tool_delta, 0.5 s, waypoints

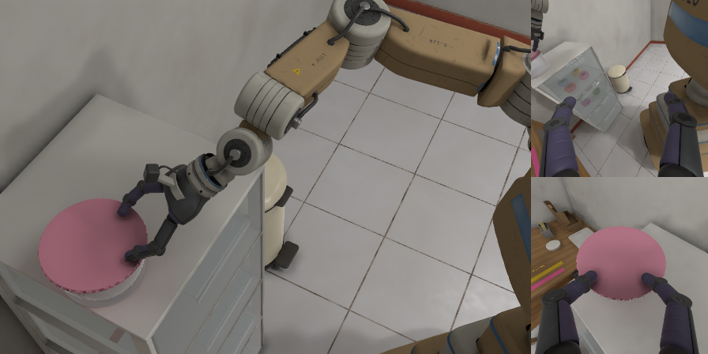R -207 818 505, -77 60 -20, -26 -1 97, 66, tips 0 -42 146, 0 41 147. L 284 824 244, -26 46 85, 96 22 17, 126, tips 0 75 146, 0 -74 147. Camera 1795, 0 80 60, 100 0 0

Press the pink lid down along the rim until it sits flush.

R515500487500500500499t500501500i500500501 L501501500500500500500
